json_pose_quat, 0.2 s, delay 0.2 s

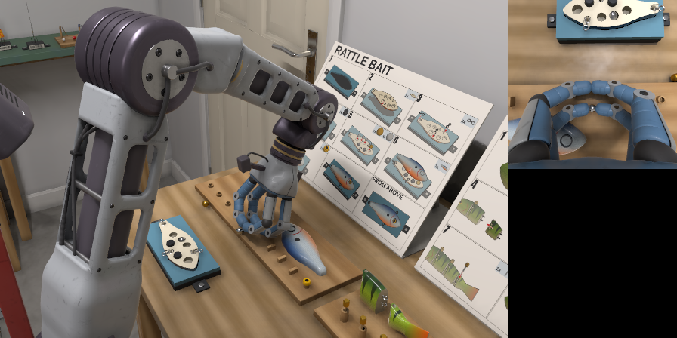R 658 151 21, -47 -1 -88, -2 100 0, 0, tips 18 -8 131, 18 6 130, -18 12 130, -18 -12 130. Camera 292 -506 589, 43 75 -50, 87 -49 0
{"arm": {"position": [0.658, 0.151, 0.021], "rotation": [0.242, 0.009, -0.970, 0.003], "gripper": 0.000, "thumb": [0.018, -0.008, 0.131], "index": [0.018, 0.006, 0.130], "middle": [-0.018, 0.012, 0.130], "ring": [-0.018, -0.012, 0.130]}}

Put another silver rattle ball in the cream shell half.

{"arm": {"position": [0.657, 0.152, 0.033], "rotation": [0.238, -0.003, -0.971, -0.003], "thumb": [0.018, -0.006, 0.129], "index": [0.018, 0.003, 0.129], "middle": [-0.018, 0.009, 0.129], "ring": [-0.018, -0.009, 0.129]}}
